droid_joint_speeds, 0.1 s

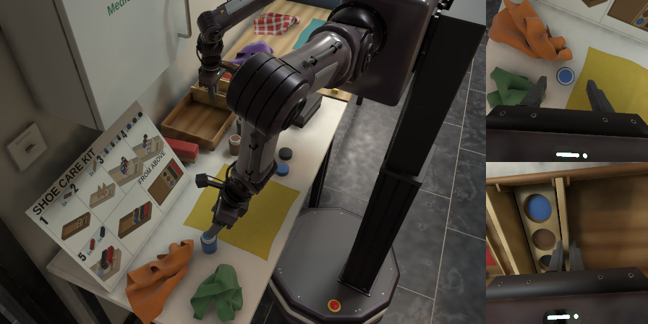R joints 76 -2 -121 40 -58 12 135, 572 -51 816, 1 0 -100, -10 99 0, 7. L joints -3 112 -71 131 9 -30 -67, 253 439 890, 39 15 -91, 36 -93 0, 65. Torso joints 821. Base. Camera -113 927 1781, 34 -58 -74, -87 -50 0

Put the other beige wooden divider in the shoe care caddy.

[-0.06, -0.06, -0.03, -0.13, 0.03, 0.04, -0.04, 1.00, 0.00, 0.00, 0.00, 0.00, -0.01, 0.00, 0.00, 0.41, 0.000, 0.000, 0.000, 0.00]
